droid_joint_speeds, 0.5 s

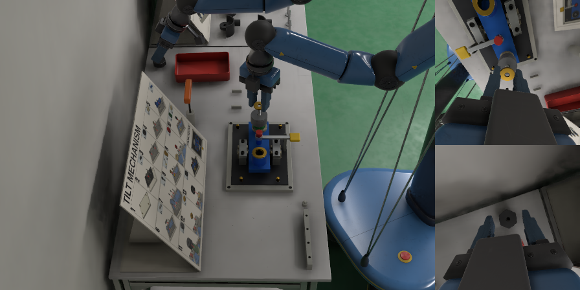R joints 25 35 54 -5 -60 10, 676 -513 55, 41 -28 -87, -56 -83 0, 56. L joints -34 34 75 0 -109 68, 534 -91 136, 0 0 -100, 56 -83 0, 28. Torso joints 754. Base. Camera 1071 986 1286, -24 -63 -74, -92 40 -4

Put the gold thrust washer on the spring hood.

[0.00, 0.01, -0.02, 0.00, 0.01, 0.00, 0.40, -0.01, 0.01, -0.06, 0.00, 0.03, 0.01, 0.80, 0.000, 0.000, 0.000, 0.000]
